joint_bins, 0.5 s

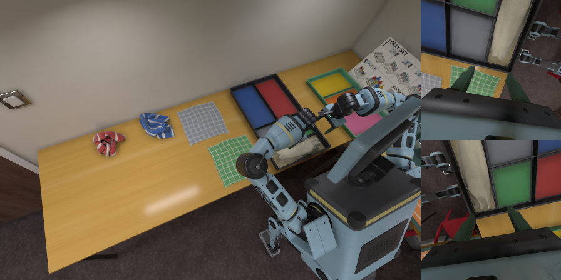R joints 154 37 -93 112 -65 95 -15, 444 -143 1001, 6 0 -100, 100 0 6, 70. L joints 154 27 -92 106 -65 93 -11, 447 82 1004, 5 0 -100, -100 0 -5, 70. Torso joints 292. Base. Camera 160 668 1943, 41 -22 -89, -41 -91 4

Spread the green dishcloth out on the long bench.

128 128 128 128 128 128 128 163 128 128 128 128 128 128 128 163 128 126 168 128
